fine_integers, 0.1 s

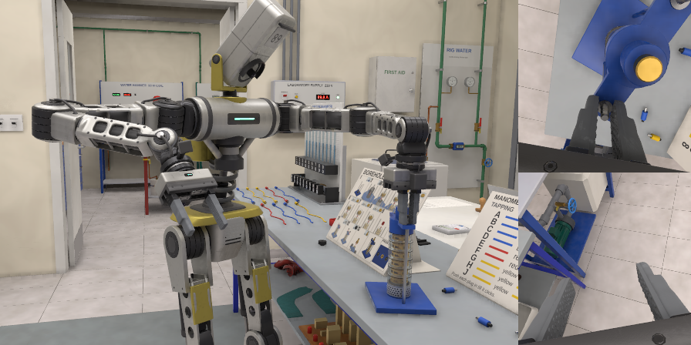R 454 -360 257, 72 1 -69, 1 -100 0, 65. L 593 113 226, 0 0 -100, 43 90 0, 15. Base. Camera 1182 -833 476, -76 63 -13, 64 77 1
45391,-35976,25725,-28865,-62,-12256,6518,59256,11298,22554,6922,30635,-39,1460,0,0,0

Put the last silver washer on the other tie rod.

45390,-35973,25724,-28865,-63,-12255,6518,59256,11301,22576,6920,30635,-43,2960,-3,-3,-3
